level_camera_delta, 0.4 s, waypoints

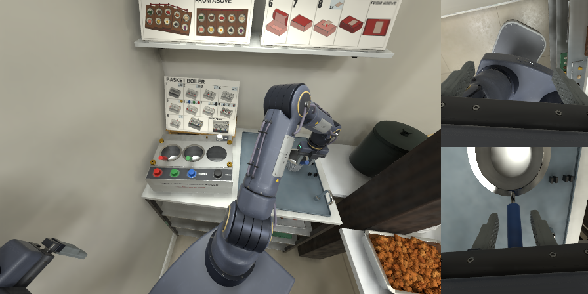R 406 623 459, 0 100 0, 99 0 -15, 44. L -312 383 -3, 0 100 0, 40 0 92, 110. Base. Head -47 48. Camera 766, 0 74 67, 100 0 0

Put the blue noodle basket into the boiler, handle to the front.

R500500500500500500456 L500500500 B500500500
